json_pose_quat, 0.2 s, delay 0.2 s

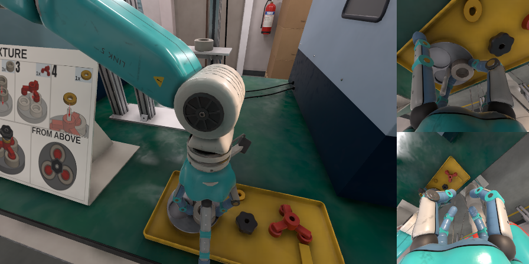R 312 -177 297, -1 1 -100, -100 4 1, 38, tips 0 -26 123, 26 0 123, 0 26 123, -26 0 123. L 330 39 32, -5 0 -100, 15 -99 -1, 35, tips 0 23 122, 81 0 120, 0 -26 122, -86 0 117. Base. Head 12 36. Camera 162 17 331, 79 16 -59, 20 -98 0
{"right": {"position": [0.312, -0.177, 0.297], "rotation": [0.000, -0.692, 0.722, 0.005], "gripper": 0.038, "thumb": [0.000, -0.026, 0.123], "index": [0.026, 0.000, 0.123], "middle": [0.000, 0.026, 0.123], "ring": [-0.026, 0.000, 0.123]}, "left": {"position": [0.330, 0.039, 0.032], "rotation": [0.004, -0.997, -0.073, 0.024], "gripper": 0.035, "thumb": [0.000, 0.023, 0.122], "index": [0.081, 0.000, 0.120], "middle": [0.000, -0.026, 0.122], "ring": [-0.086, 0.000, 0.117]}, "base": [0.000, 0.000, 0.000], "head": [0.202, 0.631]}

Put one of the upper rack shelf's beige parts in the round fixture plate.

{"right": {"position": [0.312, -0.176, 0.297]}, "left": {"position": [0.330, 0.039, 0.045], "gripper": 0.038, "thumb": [0.000, 0.025, 0.122], "index": [0.082, 0.000, 0.120], "middle": [0.000, -0.028, 0.123], "ring": [-0.086, 0.000, 0.118]}}
